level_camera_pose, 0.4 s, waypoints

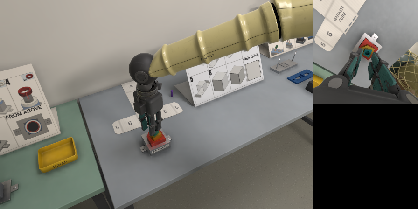R -53 541 499, 0 100 0, 73 0 -68, 26. Camera 656, -4 66 75, 100 6 0
R487635375500600500573500432026

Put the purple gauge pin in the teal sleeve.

R494632398506600497589494454026
